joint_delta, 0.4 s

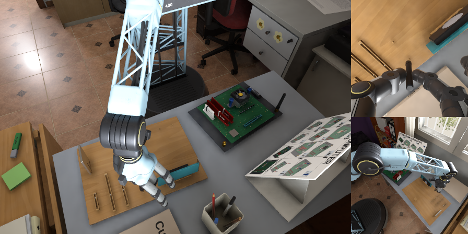R joints 29 68 -8 48 8 63 -76, 834 -482 842, 0 0 -100, 76 65 0, 6, tips 0 -16 175, 30 94 176, 0 13 178, -30 95 176. Torso joints 504. Camera 1146 -508 1552, -55 27 -79, 45 89 -1

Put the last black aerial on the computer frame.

R497456504522491526402494t500510496i500500500m500483493r500500500 T499
